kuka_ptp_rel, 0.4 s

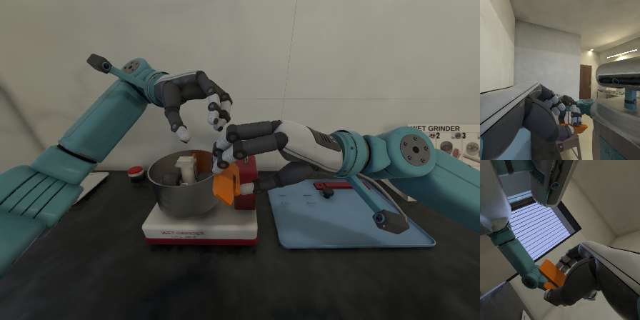R joints 86 48 -56 126 140 -27 -53, 374 7 326, 7 85 -52, -22 53 82, 48, tips 15 15 125, 21 77 126, 4 78 126. L joints 98 21 -46 68 149 -95 -7, 421 60 382, -78 -31 -55, -4 89 -45, 34, tips 15 -22 124, 21 -71 126, 4 -71 125. Torso joints 224. Base. Head 0 29. Camera 194 0 453, 87 0 -49, 0 -100 0

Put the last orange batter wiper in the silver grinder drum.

R: PTP_REL {A1 -2.87, A2 -7.87, A3 5.45, A4 -2.38, A5 -0.09, A6 -3.63, A7 -1.20}
R: GRIP(33.2)
L: PTP_REL {A1 -0.11, A2 -0.04, A3 -0.06, A4 -0.06, A5 -0.05, A6 -0.02, A7 -0.11}
L: GRIP(33.7)
SET_torso({t1 0.8})
